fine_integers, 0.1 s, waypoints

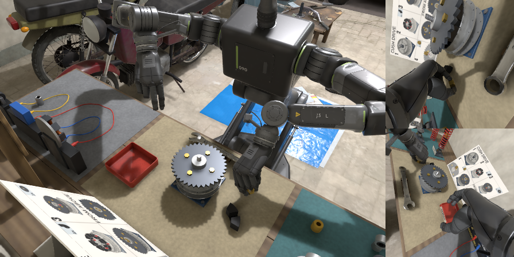R 509 -123 190, -1 0 -100, 71 70 -1, 58, tips 15 11 124, 24 83 126, 6 83 125, -10 40 66, -21 39 60. L 528 221 37, 19 40 -90, -91 42 -1, 7, tips 16 -31 124, 15 -62 125, 7 -44 66, -10 -41 58, -21 -41 53. Base. Camera 976 347 713, -57 -42 -70, -59 81 0
50891,-12329,19039,-12106,-28928,90,5764,1522,1062,12433,2382,8313,12554,602,8339,12506,-968,4041,6643,-2122,3891,5984,52810,22068,3669,-14741,22983,3389,731,1580,-3076,12437,1536,-6226,12482,677,-4388,6563,-1038,-4148,5822,-2142,-4075,5315,0,0,0

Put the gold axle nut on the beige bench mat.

50935,-12314,19019,-12160,-28992,-45,5700,1531,1052,12433,2384,8317,12555,603,8326,12480,-976,4074,6646,-2154,3865,5945,52666,22254,3340,-12446,21795,4369,0,1630,-3595,12323,1591,-5789,12363,661,-4378,6690,-1014,-4142,5829,-2099,-4072,5323,12,-2,2
